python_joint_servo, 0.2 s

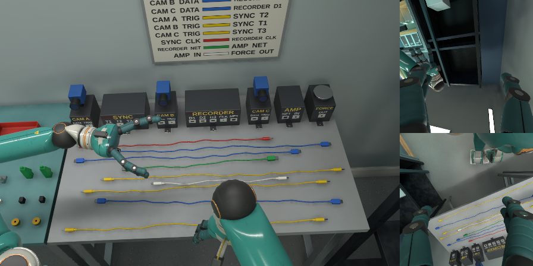R joints 45 147 25 111 -24 98 135, 297 -224 1133, 0 0 -100, 0 100 0, 126, tips 0 -75 146, 12 74 147, -12 74 147. L joints 114 92 -66 122 17 23 -9, 463 40 1169, 15 -99 6, 97 16 19, 126, tips 0 75 145, 12 -74 147, -12 -74 147. Torso joints 347. Base. Camera 50 -272 1913, 54 22 -81, 34 -94 -3
right.servo_j([0.782, 2.562, 0.443, 1.930, -0.422, 1.713, 2.352])
right.gripper.move(0.126)
right.move_thumb(0.000, -0.075, 0.146)
right.move_index(0.012, 0.074, 0.147)
right.move_middle(-0.012, 0.074, 0.147)
left.servo_j([1.996, 1.609, -1.159, 2.136, 0.302, 0.395, -0.153])
left.gripper.move(0.126)
left.move_thumb(0.000, 0.075, 0.145)
left.move_index(0.012, -0.074, 0.147)
left.move_middle(-0.012, -0.074, 0.147)
torso.move(0.347)
base.move(0.000, 0.000, 0.000)

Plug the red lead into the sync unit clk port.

right.servo_j([0.779, 2.561, 0.442, 1.934, -0.423, 1.709, 2.352])
left.servo_j([1.897, 1.685, -1.167, 2.185, 0.508, 0.125, -0.198])
torso.move(0.348)
